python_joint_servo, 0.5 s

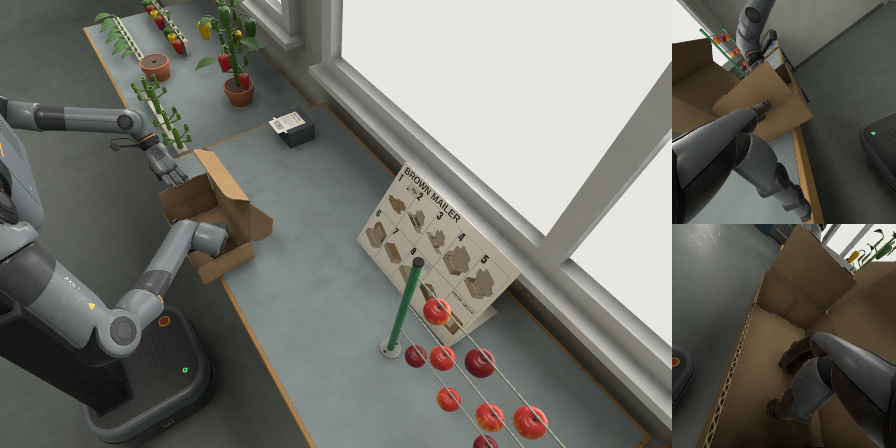R joints 11 40 -54 101 51 -41 -30, 418 -79 819, 1 0 -100, 32 95 0, 49, tips 17 14 124, 26 79 124, 6 80 124, -16 80 121. L joints -9 43 -22 110 74 -58 -64, 383 201 862, 2 -10 -99, -21 97 -10, 96, tips 17 13 122, 34 -149 88, 6 -151 104, -22 -144 97. Torso joints 827. Base. Camera 324 -861 1895, 34 50 -80, 84 -54 2
right.servo_j([0.196, 0.695, -0.934, 1.756, 0.882, -0.720, -0.518])
right.gripper.move(0.049)
right.move_thumb(0.017, 0.014, 0.124)
right.move_index(0.026, 0.079, 0.124)
right.move_middle(0.006, 0.080, 0.124)
right.move_ring(-0.016, 0.080, 0.121)
left.servo_j([-0.165, 0.758, -0.382, 1.917, 1.283, -1.020, -1.125])
left.gripper.move(0.096)
left.move_thumb(0.017, 0.013, 0.122)
left.move_index(0.034, -0.149, 0.088)
left.move_middle(0.006, -0.151, 0.104)
left.move_ring(-0.022, -0.144, 0.097)
torso.move(0.827)
base.move(0.000, 0.000, 0.000)

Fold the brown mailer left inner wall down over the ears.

right.servo_j([0.198, 0.692, -0.940, 1.723, 0.927, -0.684, -0.567])
right.gripper.move(0.034)
right.move_thumb(0.015, 0.020, 0.123)
right.move_index(0.026, 0.080, 0.125)
left.servo_j([-0.166, 0.783, -0.354, 1.972, 1.301, -1.050, -1.081])
left.move_thumb(0.017, 0.014, 0.122)
left.move_index(0.033, -0.143, 0.097)
left.move_middle(0.006, -0.158, 0.095)
torso.move(0.826)
